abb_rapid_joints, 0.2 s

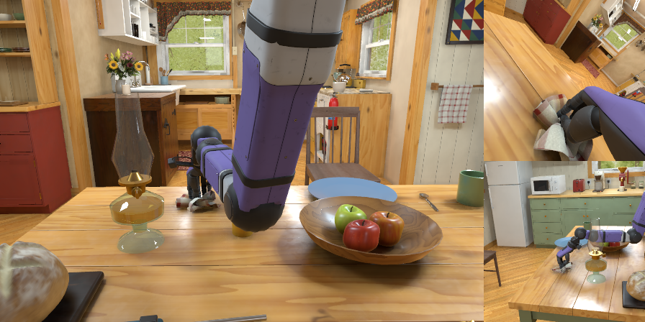R joints 23 15 89 6 -66 -2, 530 -228 17, 1 -1 -100, 89 -45 1, 0, tips 17 58 114, 27 63 123, 5 44 118, -12 51 120, -27 54 107. Torso joints 324. Base. Camera -237 324 390, 69 -67 -26, -70 -72 -1
MoveAbsJ [23.2,15.1,88.8,5.9,-66.4,-2.4], vmax, fine, tool0;
g_MoveTo 0.0;
Set_thumb [17.1,57.6,114.1];
Set_index [26.7,62.6,122.8];
Set_middle [5.0,44.2,117.9];
Set_ring [-12.2,51.3,119.7];
Set_little [-27.4,54.1,107.0];
Set_torso [324.0];
Set_base [0.0,0.0,0.0];

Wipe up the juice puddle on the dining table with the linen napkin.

MoveAbsJ [21.3,16.2,87.0,8.3,-65.8,-3.0], vmax, fine, tool0;
Set_thumb [20.3,74.1,101.6];
Set_index [20.1,39.7,115.0];
Set_middle [4.4,43.6,117.5];
Set_ring [-12.3,51.5,119.7];
Set_little [-27.3,54.0,107.2];
Set_base [0.0,0.1,0.0];
